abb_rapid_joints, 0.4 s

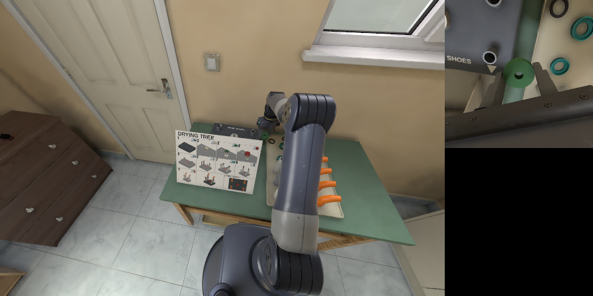R joints -3 54 57 0 69 -22, 639 29 168, 0 0 -100, 42 -91 0, 47. Torso joints 508. Base. Head 10 51. Camera 17 166 769, 63 11 -77, 17 -99 0
MoveAbsJ [-2.9,53.9,57.4,-0.2,68.5,-21.9], vmax, fine, tool0;
g_MoveTo 46.8;
Set_torso [508.5];
Set_base [0.0,0.0,0.0];
Set_head [9.7,50.6];

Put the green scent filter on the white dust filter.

MoveAbsJ [-10.8,62.4,43.8,0.0,73.6,5.4], vmax, fine, tool0;
g_MoveTo 36.8;
Set_base [0.0,0.1,0.0];
